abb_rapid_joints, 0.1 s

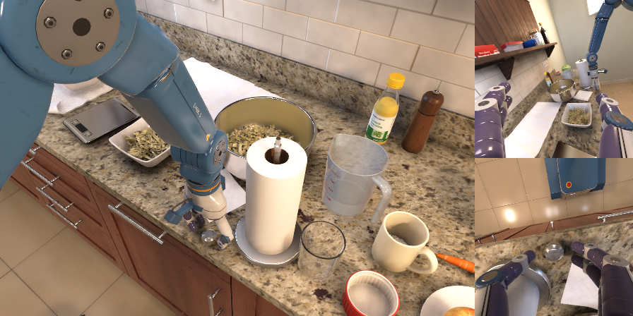R joints 138 13 113 -22 -26 -72, 491 -274 32, 0 0 -100, 13 99 0, 55, tips 0 -38 146, 12 35 147, -12 35 147. L joints 169 67 106 28 -52 -43, 544 254 343, 40 -92 -6, -85 -34 -40, 126, tips 0 75 145, 12 -74 147, -12 -74 147. Torso joints 780. Camera 197 -564 633, 58 43 -69, 59 -81 -1
T_ROB_R: MoveAbsJ [138.4,12.8,112.6,-21.5,-25.6,-71.6], vmax, fine, tool0;
T_ROB_R: g_MoveTo 55.4;
T_ROB_R: Set_thumb [0.0,-37.7,145.5];
T_ROB_R: Set_index [11.5,34.9,146.9];
T_ROB_R: Set_middle [-11.5,34.7,146.8];
T_ROB_L: MoveAbsJ [169.0,67.3,106.0,28.4,-52.0,-43.3], vmax, fine, tool0;
T_ROB_L: g_MoveTo 126.1;
T_ROB_L: Set_thumb [0.0,75.1,145.5];
T_ROB_L: Set_index [11.5,-74.1,146.5];
T_ROB_L: Set_middle [-11.5,-74.1,146.5];
Set_torso [780.0];

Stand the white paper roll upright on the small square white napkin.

T_ROB_R: MoveAbsJ [145.0,12.6,113.5,-20.3,-31.3,-70.7], vmax, fine, tool0;
T_ROB_R: g_MoveTo 113.6;
T_ROB_R: Set_thumb [0.0,-67.3,145.6];
T_ROB_R: Set_index [11.5,65.0,146.9];
T_ROB_R: Set_middle [-11.5,64.4,146.9];
T_ROB_L: MoveAbsJ [169.2,67.6,106.0,28.0,-51.8,-43.0], vmax, fine, tool0;
